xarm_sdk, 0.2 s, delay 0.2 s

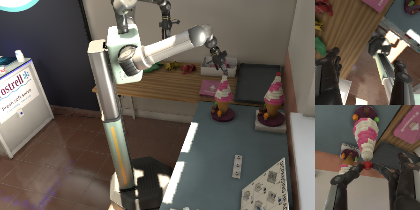R 643 -46 1121, 42 3 -91, -4 100 1, 17, tips 0 -18 144, 23 78 145, 0 16 146, -23 78 145. L 348 322 1243, 0 0 -100, 0 -100 0, 126, tips 0 76 145, 23 -74 147, 0 -74 147, -23 -74 147. Base. Camera 98 -1479 1902, 6 83 -55, 99 -13 -10
right.set_servo_cartesian([642.8, -45.5, 1120.9, 179.3, 24.9, -177.9])
right.set_gripper_position(115)
right.move_thumb(0.0, -18.4, 144.4)
right.move_index(23.0, 77.8, 145.3)
right.move_middle(0.0, 16.4, 146.2)
right.move_ring(-23.0, 77.7, 145.2)
left.set_servo_cartesian([347.5, 321.6, 1243.5, 179.9, 0.2, -0.1])
left.set_gripper_position(850)
left.move_thumb(0.0, 75.7, 144.9)
left.move_index(23.0, -74.1, 146.5)
left.move_middle(0.0, -74.1, 146.5)
left.move_ring(-23.0, -74.1, 146.5)
base.move(0.0, 0.0, 0.0)

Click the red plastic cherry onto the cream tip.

right.set_servo_cartesian([642.1, -45.6, 1118.2, 179.3, 24.8, -177.9])
right.set_gripper_position(12)
right.move_thumb(0.0, -11.8, 142.3)
right.move_index(23.0, 77.4, 144.5)
right.move_middle(0.0, 4.4, 141.8)
right.move_ring(-23.0, 77.6, 145.2)
left.set_servo_cartesian([347.3, 321.6, 1243.5, 179.9, 0.3, -0.1])
base.move(-0.1, 0.1, 0.0)
